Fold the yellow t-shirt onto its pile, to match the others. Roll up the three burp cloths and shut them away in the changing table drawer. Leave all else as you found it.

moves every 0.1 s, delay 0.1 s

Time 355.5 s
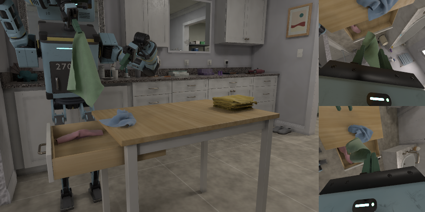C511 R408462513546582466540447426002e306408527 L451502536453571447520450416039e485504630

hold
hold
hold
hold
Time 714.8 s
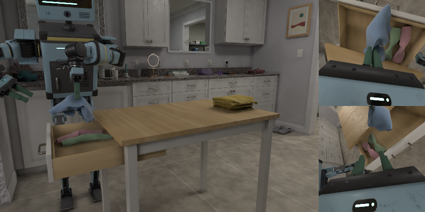C511 R356535485577555531513534407043e253490513 L411534483501598479453519586004e441486565

R503499502500499497500 L500472506500501506500
R505498503500499495500 L500473506500502506500
R506499505500498494500 L502474507500501506500
R507498506500498493500 L502474509500500507500
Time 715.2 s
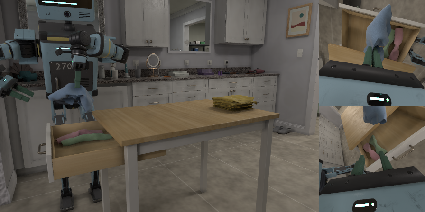C511 R358534486580550532516533407043e253492514 L411522485493597478454516587004e446482567

R508497507500498491500 L505473512500500507500
R509498508499498490500 L508473514500501507500
R510497508499498490500 L510473516500501508500
R510496509500497490500 L511474518500501508500
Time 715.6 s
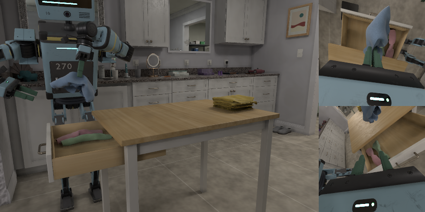C511 R361534490585540534524530407043e254496515 L413510491482596478453511587004e454480571

R511497509500497489500 L513474519500500508500
R511497508499498489500 L514474520501500509500
R511497509499498490500 L515474520501501509500
R512497509499497490500 L515475520500501508500
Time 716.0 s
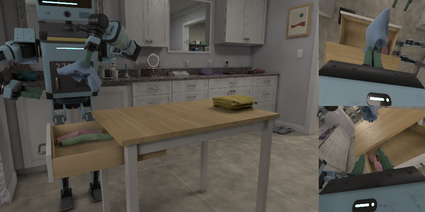C511 R366532493589526538532524408043e256501516 L419498500470593478452505588004e463479578

R512498508500497491500 L514476519500501507500
R512497508500498491500 L514476519500500507500
R513497509500498491500e509510500 L513477517500500507500
R515498509500498492500 L513478516500501506500e509499509
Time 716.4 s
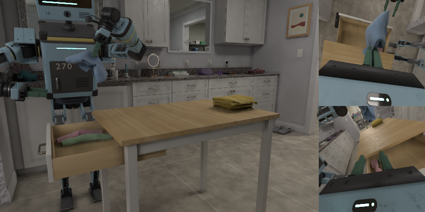C511 R372531497590513541538519410043e260507516 L425487508460589477452501588004e470477584

R518497510499498492500 L512479514500501505500
R520497511499498491500 L512480514499500505500
R521496512500498491500 L511480514498500504500e512492514
R522496514500498491500 L512480513498500504500e514488516
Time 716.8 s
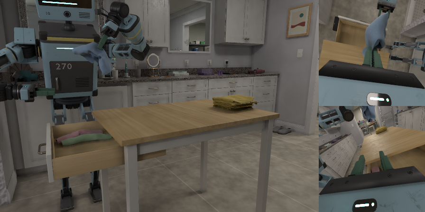C511 R380529502590502544543513411043e266513516 L430478515453585476453498588004e474476589

R523495514499498491500 L512480513498500504500e512490515
R523496513499498492500 L512482513498500504500
R522495512500498492500 L512481512498500504500
R520498512500498493500 L511485511499500503500
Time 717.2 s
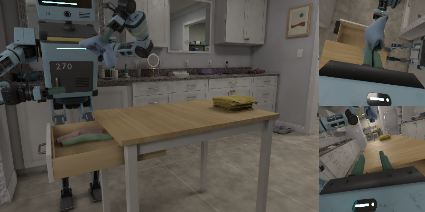C511 R390527508588491547547507412043e275520518 L436469520448581473453499588004e478473595

R519497510500498493500 L510485510499500503500
R517498509500499494500 L508486509499500503500
R513499508500499495500 L507490507499500503500
R510498506499499495500 L505492506499500502500
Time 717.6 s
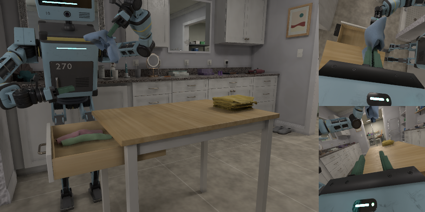C511 R398526513585481549550501414043e282525519 L440463525444578471453498588004e480471597

L503496503499500501500
R502500501
L499500500
hold
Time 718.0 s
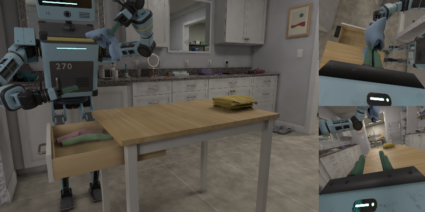C511 R399526514584479550551499414043e284526520 L441461526443577471453499588004e481471598

hold
hold
hold
hold
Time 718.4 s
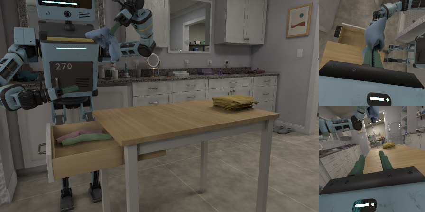C511 R399526514584479550551500414043e284526520 L441461526443577471453499588004e481471598

hold
hold
hold
hold
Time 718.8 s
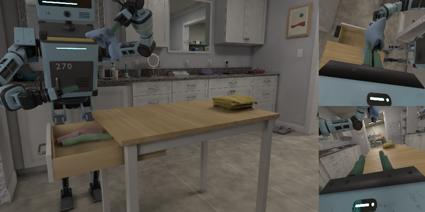C511 R399526514584480550551500414043e284526520 L441461526443577471453499588004e481471598

hold
hold
hold
R501498501505499501503
R502495501509498503500
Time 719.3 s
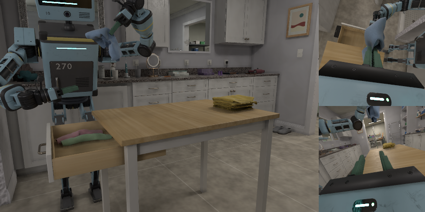C511 R399526514584479550551500414043e284526520 L441461526443577471453499588004e481471598

R503494502511497503500
R504493502511497503495
R504495503511497504500
R503494502511497504500e501496496
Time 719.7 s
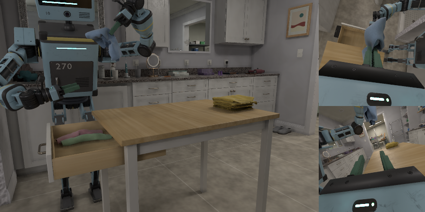C511 R401523515583475550554517418041e286526519 L441461526443577471453499588004e481471598

R503494502512497504500e501496496
R503493502512497504500
R504493503512496504500
R504493503513496504500
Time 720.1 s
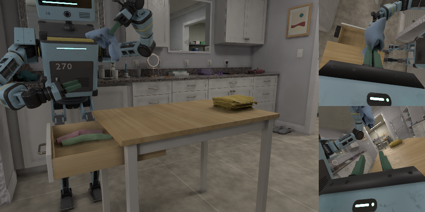C511 R402521516583472549556535425041e287524518 L441461526443577471453499588004e481471598

R504493502514496504503
R504493503514496505500
R505492503514495505495
R505492503515494505494
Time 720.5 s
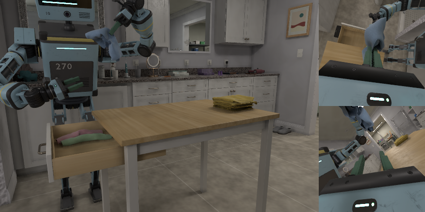C511 R404517517582468548558553438044e288524517 L441461526443577471453499588004e481471598

R504492503515494505500
R504491503516494505500
R505491503516494505500
R505492503516494505500
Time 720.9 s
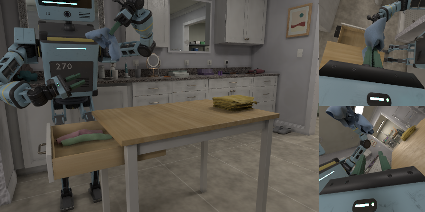C511 R406514518580463547557570458038e290523516 L441461526443577471453499588004e481471598

R504492503516493505500
R504491504516493505503
R505491503515493505500e504494495
R505492503515492506495
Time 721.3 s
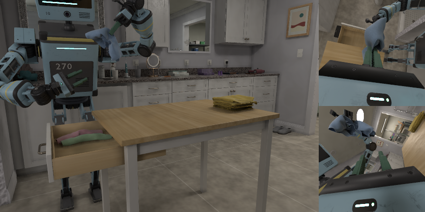C511 R408510520578458546554582483041e292522515 L441461526443577471453499588004e481471598

R505491503515492506500
R505492503515492505500
R504491503515492505500
R504491503516492505500
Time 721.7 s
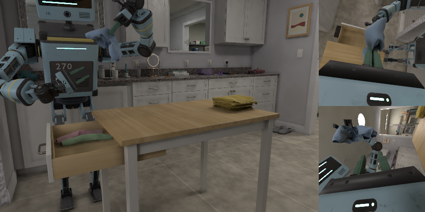C511 R410506521576454545546588512036e294520514 L441461526443577471453499588004e481471598

R505491503516492505500
R505492504515492505503
R504492504514491505500
R504492503514491505494
